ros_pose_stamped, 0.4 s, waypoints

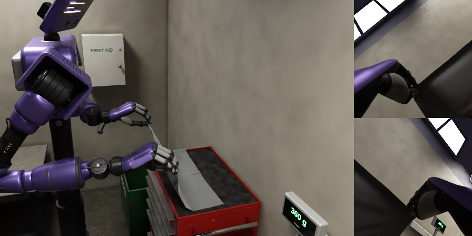R 518 -368 315, 83 -15 -54, 54 0 84, 0, tips 26 73 219, 38 93 221, 7 90 219, -22 88 213, -48 91 191. L 515 214 313, 82 -3 -57, -56 13 -82, 0, tips 28 -78 214, 37 -101 220, 8 -94 218, -22 -94 213, -48 -97 191. Camera 160 -1558 1049, 28 89 -36, 95 -30 1
right_pose: {position: {x: 0.5177, y: -0.3679, z: 0.3147}, orientation: {x: 0.644, y: 0.595, z: 0.288, w: 0.385}}
right_gripper: {position: 0.0000}
right_thumb: {thumb_x: 0.0263, thumb_y: 0.0726, thumb_z: 0.2187}
right_index: {index_x: 0.0378, index_y: 0.0928, index_z: 0.2212}
right_middle: {middle_x: 0.0070, middle_y: 0.0898, middle_z: 0.2193}
right_ring: {ring_x: -0.0220, ring_y: 0.0878, ring_z: 0.2128}
right_little: {little_x: -0.0485, little_y: 0.0912, little_z: 0.1913}
left_pose: {position: {x: 0.5155, y: 0.2135, z: 0.3132}, orientation: {x: -0.579, y: 0.670, z: -0.315, w: 0.342}}
left_gripper: {position: 0.0000}
left_thumb: {thumb_x: 0.0276, thumb_y: -0.0778, thumb_z: 0.2144}
left_index: {index_x: 0.0375, index_y: -0.1014, index_z: 0.2196}
left_middle: {middle_x: 0.0076, middle_y: -0.0941, middle_z: 0.2176}
left_ring: {ring_x: -0.0218, ring_y: -0.0939, ring_z: 0.2126}
left_little: {little_x: -0.0484, little_y: -0.0965, little_z: 0.1910}

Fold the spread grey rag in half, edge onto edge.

right_pose: {position: {x: 0.5716, y: -0.3625, z: 0.3030}, orientation: {x: 0.668, y: 0.612, z: 0.231, w: 0.355}}
right_thumb: {thumb_x: 0.0301, thumb_y: 0.1093, thumb_z: 0.2038}
right_index: {index_x: 0.0344, index_y: 0.0701, index_z: 0.2120}
right_middle: {middle_x: 0.0078, middle_y: 0.0803, middle_z: 0.2145}
right_ring: {ring_x: -0.0220, ring_y: 0.0882, ring_z: 0.2129}
right_little: {little_x: -0.0484, little_y: 0.0917, little_z: 0.1913}
left_pose: {position: {x: 0.5653, y: 0.2185, z: 0.2932}, orientation: {x: -0.605, y: 0.694, z: -0.270, w: 0.282}}
left_thumb: {thumb_x: 0.0291, thumb_y: -0.0987, thumb_z: 0.2060}
left_index: {index_x: 0.0355, index_y: -0.0841, index_z: 0.2131}
left_middle: {middle_x: 0.0079, middle_y: -0.0890, middle_z: 0.2153}
